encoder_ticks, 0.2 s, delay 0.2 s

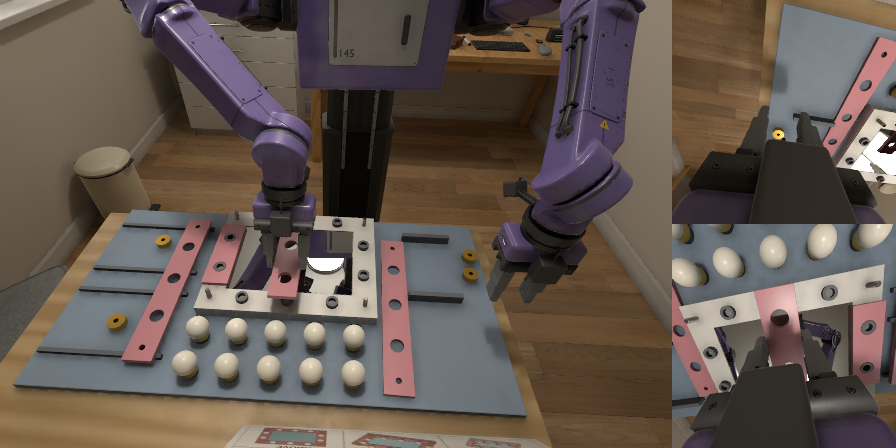R joints 117 32 42 103 -70 -58 84, 532 -173 910, 20 -2 -98, -7 -100 0, 47. L joints 117 5 21 63 -6 -68 33, 628 178 950, 0 0 -100, -7 -100 0, 40. Torso joints 790. Base. Camera 942 -108 1398, -71 3 -70, 2 100 3
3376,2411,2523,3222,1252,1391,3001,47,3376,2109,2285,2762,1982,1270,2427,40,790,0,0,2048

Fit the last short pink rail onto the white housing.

3354,2227,2579,3196,1279,1384,3156,38,3375,2109,2285,2762,1981,1271,2427,40,791,0,0,2048
